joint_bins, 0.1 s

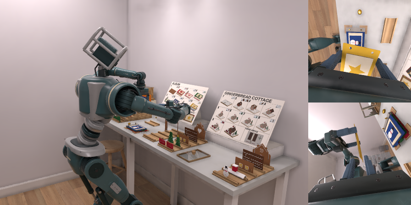R joints 68 12 -72 49 -25 95 -4, 465 39 188, -63 78 -1, 1 0 -100, 28. L joints 115 44 -108 110 -73 84 138, 423 174 191, 0 0 -100, 97 -25 0, 99. Torso joints 353. Base. Camera -619 -1310 574, 61 77 -20, 79 -61 3

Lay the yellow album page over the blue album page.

131 129 128 124 124 133 122 64 127 129 127 129 127 127 129 214 128 128 128 128
